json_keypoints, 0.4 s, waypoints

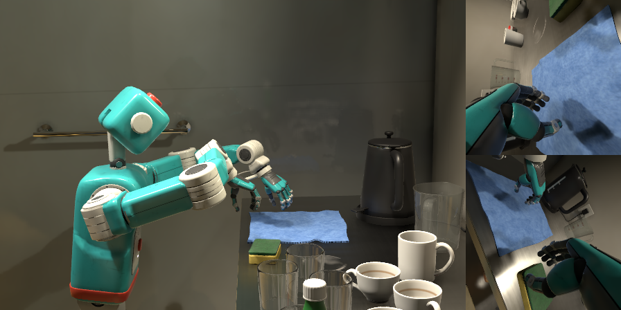R 347 83 107, 2 2 -100, 94 33 3, 28, tips 10 12 82, 14 49 83, 3 50 83, -8 50 80, -18 51 72. L 436 242 65, 20 26 -95, -67 74 6, 27, tips 10 -12 82, 14 -49 83, 3 -49 83, -9 -50 80, -18 -51 72. Camera 377 -1461 564, -4 98 -21, 100 3 -3
{"right": {"points": [343.8, 81.2, 227.3, 324.1, 75.2, 106.7, 369.0, 91.1, 108.0], "thumb": [10.0, 12.2, 81.6], "index": [13.8, 49.5, 82.6], "middle": [2.6, 49.9, 82.8], "ring": [-8.2, 50.0, 80.4], "little": [-18.4, 50.9, 72.2]}, "left": {"points": [412.2, 211.5, 178.1, 419.9, 259.5, 65.9, 451.7, 224.8, 63.2], "thumb": [9.9, -12.3, 82.1], "index": [14.1, -49.3, 82.8], "middle": [2.7, -49.2, 82.7], "ring": [-8.5, -49.6, 80.3], "little": [-17.8, -51.5, 71.7]}}

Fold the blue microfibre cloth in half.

{"right": {"points": [352.1, 114.0, 197.0, 335.8, 105.9, 76.0, 377.6, 128.0, 78.2], "thumb": [10.1, 12.1, 81.6], "index": [13.8, 49.6, 82.6], "ring": [-8.3, 49.9, 80.4], "little": [-18.3, 50.8, 72.2]}, "left": {"points": [384.5, 295.2, 177.5, 373.0, 318.4, 57.9, 416.7, 300.4, 59.6], "thumb": [9.5, -12.0, 82.2], "index": [14.2, -49.3, 83.3], "middle": [3.0, -49.5, 83.2], "little": [-17.7, -51.5, 71.6]}}
